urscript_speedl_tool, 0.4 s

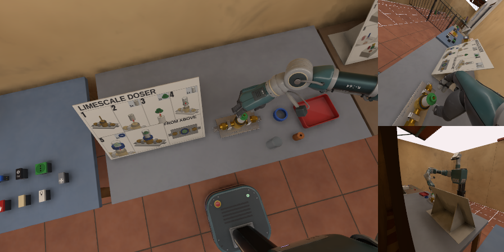R 204 678 245, -1 100 0, -97 -1 -25, 37, tips 15 21 124, 24 73 126, 6 73 125, -10 40 66, -22 39 59. Base. Camera 832, -1 96 27, 100 1 0

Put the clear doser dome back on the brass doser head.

speedl(in_tool([0.009, -0.007, -0.002, 0.01, 0.00, 0.00]), a=5)
rq_move(153)
set_thumb([-0.001, -0.002, 0.000])
set_index([0.000, 0.000, 0.000])
set_middle([0.000, 0.004, 0.001])
set_ring([0.000, 0.000, 0.000])
set_little([0.000, 0.000, 0.000])
set_base([0.000, 0.000, 0.000])
